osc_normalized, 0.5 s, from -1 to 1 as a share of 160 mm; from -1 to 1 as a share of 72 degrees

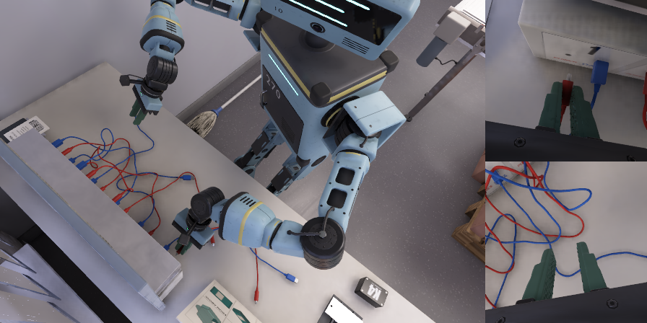R 541 -176 151, 51 0 -86, 1 -100 0, 27. L 556 271 62, 45 20 -87, 40 -92 0, 11. Base. Camera 622 493 1008, -34 -38 -86, -88 45 15

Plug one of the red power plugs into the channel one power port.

[0.000, 0.000, 0.000, 0.000, 0.000, 0.000, 0.51, 0.025, 0.020, -0.010, 0.001, 0.003, 0.001, 1.00, 0.000, 0.000, 0.000]
